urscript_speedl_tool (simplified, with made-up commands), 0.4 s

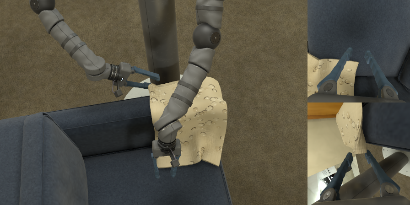R -135 1459 1217, 85 52 11, -52 85 -7, 42. L -98 1554 846, -11 98 -19, -98 -14 -13, 43. Camera 2091, -7 79 60, 100 9 0

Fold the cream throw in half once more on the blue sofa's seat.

right: speedl(in_tool([-0.063, 0.002, -0.071, -0.28, 0.10, -0.17]), a=5)
right: rq_move(140)
left: speedl(in_tool([0.005, 0.016, -0.154, 0.01, -0.10, -0.20]), a=5)
left: rq_move(141)
